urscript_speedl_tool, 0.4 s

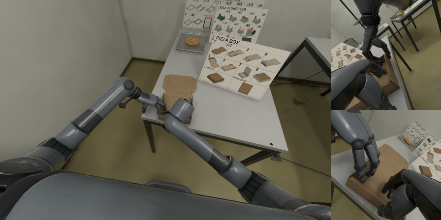R 62 579 366, -1 100 -5, 17 6 98, 27, tips 17 26 123, 26 71 125, 6 68 124, -15 69 121. L -65 579 400, 14 99 -1, -99 14 6, 96, tips 17 13 122, 29 -102 125, 6 -107 125, -18 -107 121. Base. Camera 1362, 0 82 58, 100 0 0

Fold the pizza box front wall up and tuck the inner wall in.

speedl(in_tool([0.028, -0.033, 0.008, -0.10, -0.01, 0.01]), a=5) # right
rq_move(182) # right
set_thumb([0.000, -0.007, 0.000]) # right
set_index([0.000, -0.003, 0.000]) # right
set_middle([0.000, 0.000, 0.000]) # right
set_ring([0.000, 0.000, 0.000]) # right
speedl(in_tool([0.000, 0.004, 0.021, 0.00, 0.00, 0.00]), a=5) # left
rq_move(0) # left
set_thumb([0.000, 0.000, 0.000]) # left
set_index([0.000, 0.000, 0.000]) # left
set_middle([0.000, 0.000, 0.000]) # left
set_ring([0.000, 0.000, 0.000]) # left
set_base([0.000, 0.000, 0.000])
